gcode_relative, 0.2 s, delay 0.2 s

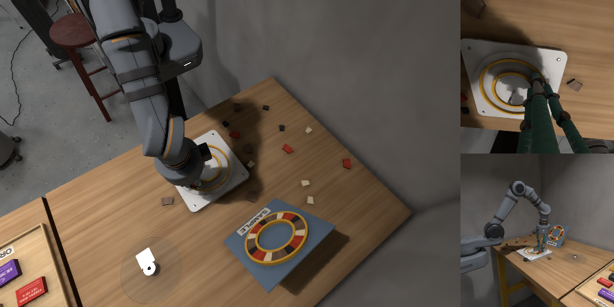R 537 -100 41, -4 9 -99, 75 -65 -9, 26. Base. Camera 785 -159 681, -37 28 -89, 57 82 2

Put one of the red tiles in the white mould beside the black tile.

G91 G1 X-2.1 Y0.6 Z-1.2 A-2.6 B-0.7 C-1.1 S21.7
